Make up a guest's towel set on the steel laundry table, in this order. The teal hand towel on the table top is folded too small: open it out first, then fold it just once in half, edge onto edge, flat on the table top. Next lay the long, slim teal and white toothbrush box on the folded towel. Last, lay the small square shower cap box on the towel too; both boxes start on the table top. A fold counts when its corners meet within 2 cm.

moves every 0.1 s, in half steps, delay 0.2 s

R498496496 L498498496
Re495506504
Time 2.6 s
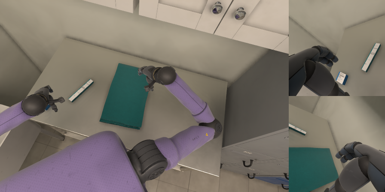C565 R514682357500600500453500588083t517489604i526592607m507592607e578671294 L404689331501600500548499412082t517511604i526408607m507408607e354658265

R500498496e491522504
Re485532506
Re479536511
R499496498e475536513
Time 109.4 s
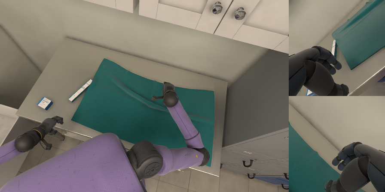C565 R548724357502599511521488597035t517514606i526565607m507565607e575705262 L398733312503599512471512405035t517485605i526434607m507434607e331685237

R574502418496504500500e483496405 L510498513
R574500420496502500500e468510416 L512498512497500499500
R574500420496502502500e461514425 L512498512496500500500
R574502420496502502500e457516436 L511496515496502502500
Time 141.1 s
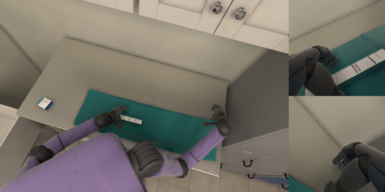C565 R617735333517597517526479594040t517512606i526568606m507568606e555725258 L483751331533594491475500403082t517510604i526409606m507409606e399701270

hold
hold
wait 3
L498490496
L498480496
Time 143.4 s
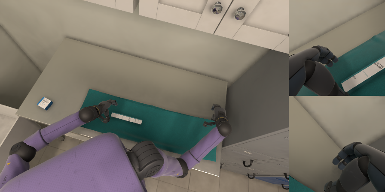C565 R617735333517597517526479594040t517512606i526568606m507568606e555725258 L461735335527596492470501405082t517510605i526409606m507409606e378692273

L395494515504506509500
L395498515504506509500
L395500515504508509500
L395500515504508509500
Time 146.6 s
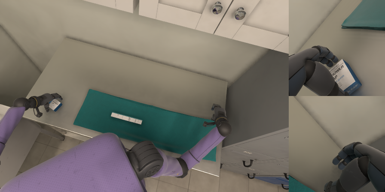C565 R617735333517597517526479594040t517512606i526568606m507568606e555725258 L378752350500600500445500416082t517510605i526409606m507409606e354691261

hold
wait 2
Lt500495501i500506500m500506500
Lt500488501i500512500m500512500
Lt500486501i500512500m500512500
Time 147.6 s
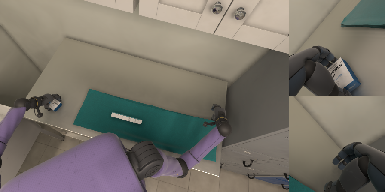C565 R617735333517597517526479594040t517512606i526568606m507568606e555725258 L378753350500600500445500416058t517497606i526423607m507423607e355692261

Lt501483500i500513499m500507500
hold
Lt501486499m500507500
hold
hold
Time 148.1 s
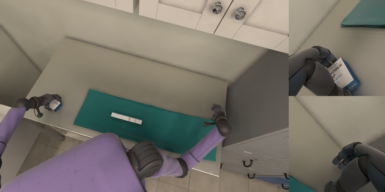C565 R617735332517597517526479594040t517512606i526568606m507568606e555725258 L378753350500600500445500416054t517494606i526424607m507424607e355692261

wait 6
L501486497
L505472496
L513456494
L523446492500498500500
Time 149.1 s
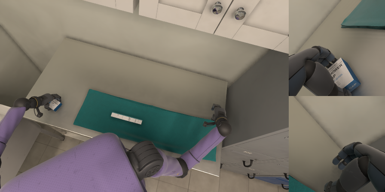C565 R617735333517597517526479594040t517512606i526568606m507568606e555725258 L378750350500600500445500416054t517495606i526425607m507425607e353690261

L544452490500494500500
L567466489500490500500
L585482485500488500500
L596492485500488500500
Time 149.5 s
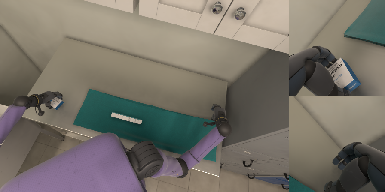C565 R617735332517597517526479594040t517512606i526568606m507568606e555725258 L388741349500600500449500414054t517495606i526425607m507425607e351686261

L600498485499486498500e528498520
L602498484499484498500e534500524
L602496484500486500500e542506526
L601498482500486500500e550510526
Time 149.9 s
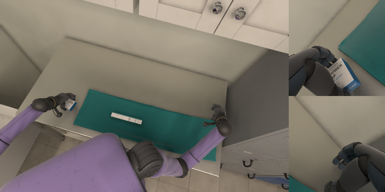C565 R617735333517597517526479594040t517512606i526568606m507568606e555725258 L410740346500600500458500409054t517495606i526425607m507425607e356686265

L601498482502484499500e557512526
L600498483502486499500e561510526
L591504485500488500500
L578514488500488500500
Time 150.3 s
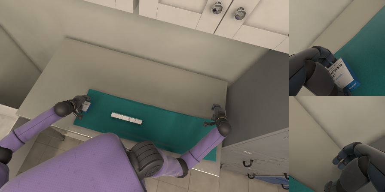C565 R617735332517597517526479594040t517512606i526568606m507568606e555725258 L432740343500600500468500405054t517495606i526425607m507425607e368688270

L557526491
L534532494500496500500
L517530495
L507524495
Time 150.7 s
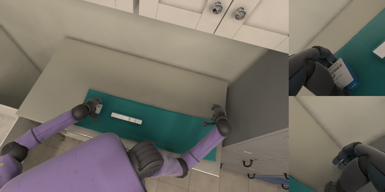C565 R617735333517597517526479594040t517512606i526568606m507568606e555725258 L445746342500600500474500403054t517495606i526425607m507425607e379692273

L500516496
L499506498
L499500498
hold
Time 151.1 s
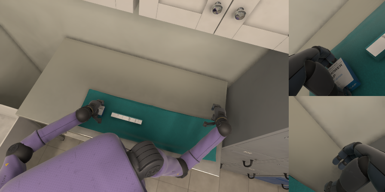C565 R617735332517597517526479594040t517512606i526568606m507568606e555725258 L446750341500600500474500403054t517495606i526425607m507425607e381695272

Lt499486499m500505499
hold
Lt500489500i500508499m500504500
Lt501496500i500502500m500501500
Lt501501500i500498500m500498500
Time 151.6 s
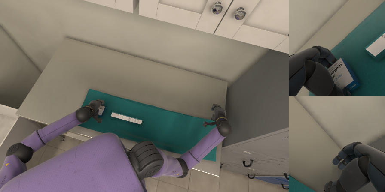C565 R617735332517597517526479594040t517512606i526568606m507568606e555725258 L446750341500600500474500403054t516495606i526425607m507425607e381695272

Lt501503500i500496500m500496500
Lt500504500i500495500m500495500
Lt500513499i500486500m500485500
Lm500488500
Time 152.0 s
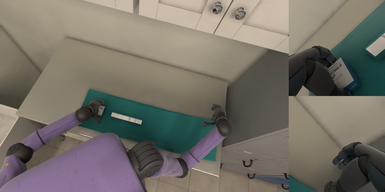C565 R617735333517597517526479594040t517512606i526568606m507568606e555725258 L446750341500600500474500403061t517498606i526421607m507421607e381695272

L498498496
hold
hold
hold
hold
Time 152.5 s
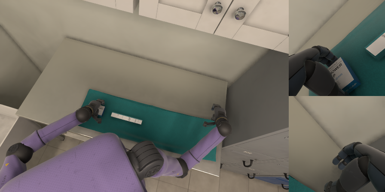C565 R617735333517597517526479594040t517512606i526568606m507568606e555725258 L446750341500600500474500403082t517510604i526409607m507409607e381695272

L499496498
R496494495 L499488498
R494488492 L499478498
R493480488 L498462496
R489474485498500501500 L496448495
R487468480497500503500 L487438495e477468508
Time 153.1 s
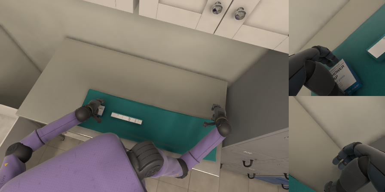C565 R616733331518597517526479594040t517512606i526568606m507568606e555725257 L446746341500600500474500403082t517510604i526409607m507409607e380693273

R486464478495500504500 L475430493e467462505
R483462477492500506500 L461428491e458464498
R483462477491500508500 L453430487e451466493
R486468478491498508500 L452442486e455472491
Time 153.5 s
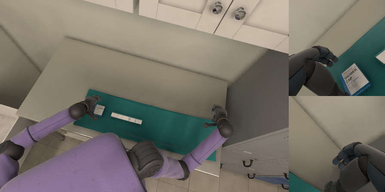C565 R613726327515598512527484595040t517512606i526568606m507568606e557723255 L441731341500600500474500403082t517510604i526409607m507409607e373686273

R488472481490498507500 L456450489e461476491
R490478487492500506500 L468464492e473482492
R493486490 L478476494
R498492494498500501500 L489486496
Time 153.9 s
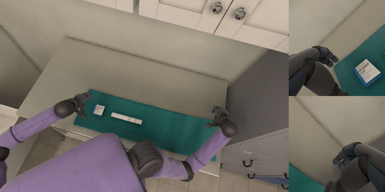C565 R610721323509599506527492596040t517512606i526568606m507568606e561720255 L432721339500600500474500403082t517510604i526409607m507409607e364680271

hold
hold
hold
L498498496
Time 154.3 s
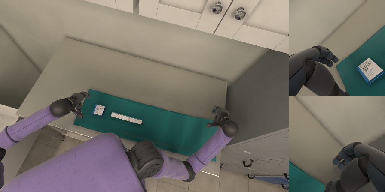C565 R610720323509600505527493596040t517512606i526568606m507568606e561720254 L431720338500600500474500403082t517510604i526409607m507409607e363680271

hold
hold
hold
hold
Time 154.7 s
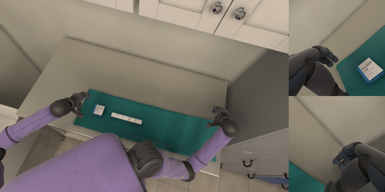C565 R610720323509600505527493596040t517512606i526568606m507568606e561720255 L431720338500600500474500403082t517510604i526409607m507409607e363680271

hold
hold
hold
hold
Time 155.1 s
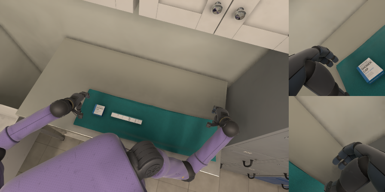C565 R610720323509600505527493596040t517512606i526568606m507568606e561720255 L431720338500600500474500403082t517510604i526409607m507409607e363680271

done
